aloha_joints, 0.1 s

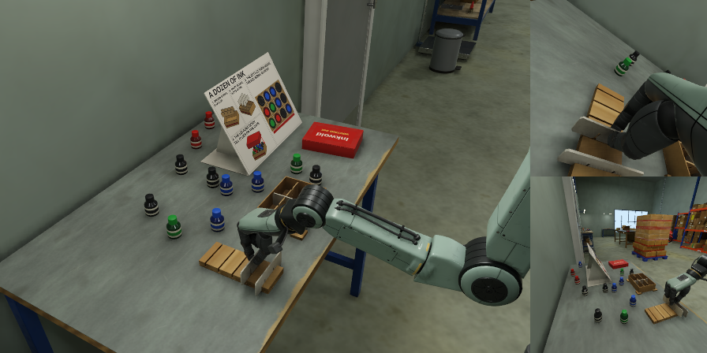R joints -52 2 103 -13 -63 19, 433 404 61, 9 6 -99, 82 56 11, 0, tips 19 46 148, 22 63 150, 8 52 82, -14 48 73. Torso joints 780. Base. Camera -359 581 842, 80 -21 -56, -26 -97 -1
[-0.899, 0.029, 1.790, -0.233, -1.099, 0.335, 0.00, 0.019, 0.046, 0.148, 0.022, 0.063, 0.150, 0.008, 0.052, 0.082, -0.014, 0.048, 0.073, 0.780, 0.000, 0.000, 0.000]

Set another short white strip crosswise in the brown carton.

[-0.881, 0.038, 1.830, -0.239, -1.150, 0.340, 0.00, 0.022, 0.061, 0.143, 0.025, 0.048, 0.144, 0.008, 0.052, 0.078, -0.014, 0.049, 0.070, 0.780, 0.000, 0.000, 0.000]
